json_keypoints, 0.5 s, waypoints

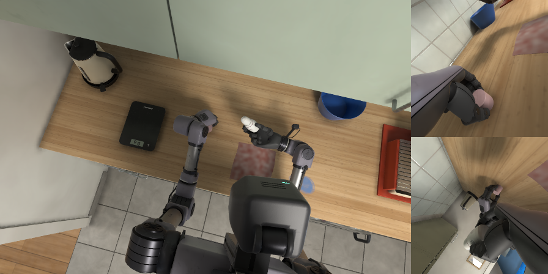R 513 -1 1120, 6 70 71, 6 71 -70, 33, tips 15 22 124, 23 70 126, 5 70 125, -12 43 56, -28 40 51. L 521 174 925, 1 0 -100, -77 64 -1, 33, tips 16 -21 124, 23 -70 125, 5 -68 125, -12 -43 56, -28 -40 50. Base. Camera 187 104 2094, 24 6 -97, 24 -97 0
{"right": {"points": [505.2, -85.0, 1035.3, 511.2, -19.6, 1139.1, 514.6, 17.9, 1101.7], "thumb": [15.0, 21.7, 124.0], "index": [22.5, 69.7, 125.5], "middle": [5.0, 69.7, 124.9], "ring": [-11.8, 42.8, 55.9], "little": [-27.7, 39.9, 51.0]}, "left": {"points": [520.4, 174.2, 1044.9, 500.7, 190.9, 924.7, 541.6, 156.8, 925.0], "thumb": [15.7, -20.8, 124.3], "index": [22.6, -70.1, 124.5], "middle": [5.0, -68.0, 125.2], "ring": [-11.8, -43.2, 55.7], "little": [-27.8, -40.2, 50.3]}, "base": [0.0, 0.0, 0.000]}

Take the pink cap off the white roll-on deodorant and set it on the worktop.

{"right": {"points": [504.7, -85.0, 1035.3, 511.2, -14.2, 1133.8, 513.6, 12.6, 1107.1], "thumb": [19.2, 59.5, 110.1], "index": [20.6, 48.6, 118.4], "middle": [5.0, 50.7, 116.9], "ring": [-11.7, 42.8, 55.8], "little": [-27.5, 40.0, 50.9]}, "left": {"points": [519.0, 173.9, 1068.4, 493.1, 195.2, 948.0, 545.7, 149.8, 948.7], "thumb": [15.4, -12.6, 124.3], "index": [23.7, -81.0, 125.1], "middle": [5.0, -79.0, 125.0], "ring": [-11.8, -41.7, 60.2], "little": [-27.3, -38.7, 54.3]}}
